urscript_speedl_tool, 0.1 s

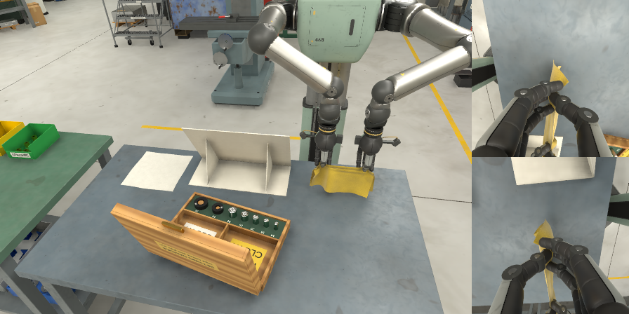R 286 788 968, 0 100 0, 24 0 97, 0, tips 0 -6 143, 23 -8 142, 0 9 148, -23 -2 144. L 435 787 931, 0 100 0, -24 0 -97, 0, tips 0 7 144, 23 10 141, 0 -9 148, -23 2 144. Base. Camera 919, -4 61 79, 100 7 0

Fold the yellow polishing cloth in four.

speedl(in_tool([-0.006, -0.033, -0.007, 0.00, 0.00, 0.00]), a=5) # right
rq_move(255) # right
set_thumb([0.000, 0.000, 0.000]) # right
set_index([0.000, 0.000, 0.000]) # right
set_middle([0.000, 0.000, 0.000]) # right
set_ring([0.000, 0.000, 0.000]) # right
speedl(in_tool([0.010, 0.036, -0.007, 0.00, 0.00, 0.00]), a=5) # left
rq_move(255) # left
set_thumb([0.000, 0.000, 0.000]) # left
set_index([0.000, 0.000, 0.000]) # left
set_middle([0.000, 0.000, 0.000]) # left
set_ring([0.000, 0.000, 0.000]) # left
set_base([0.000, 0.000, 0.00])
